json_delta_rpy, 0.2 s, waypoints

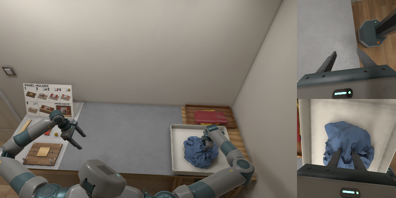R 625 -573 80, 14 -6 -99, -99 -3 -14, 44. L 510 290 245, 1 -34 -94, -100 -1 0, 84. Base. Camera -176 -174 1349, 71 3 -70, 6 -100 2

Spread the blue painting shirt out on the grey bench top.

{"right": {"position": {"x": -2.7, "y": 0.4, "z": -2.2}, "rotation": {"roll": -0.6, "pitch": -0.1, "yaw": -0.3}, "grip": 0.21}, "left": {"position": {"x": 0.1, "y": 0.5, "z": -0.2}, "rotation": {"roll": 0.3, "pitch": 0.4, "yaw": 0.0}}, "base": {"forward": -0.1, "left": 0.7, "turn_left": 0.0}}
